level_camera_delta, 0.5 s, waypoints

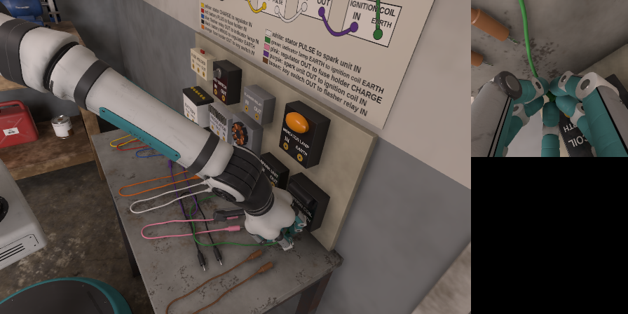R 132 500 418, 47 84 27, 73 -54 40, 14, tips 0 -15 146, 14 -5 146, 9 12 147, -8 13 147, -14 -4 146. Base. Camera 553, 3 59 80, 100 -5 0

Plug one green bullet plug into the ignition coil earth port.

R500501499494506511507t500501500i500500500m471498486r526494486l500500500
